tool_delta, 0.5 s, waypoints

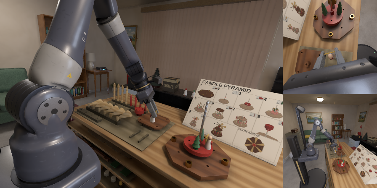R 81 269 589, 48 87 -13, -27 0 -96, 33. Base. Camera 1287, 2 30 95, 100 -7 0

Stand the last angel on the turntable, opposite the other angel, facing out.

R608529553483500530496 B500500500
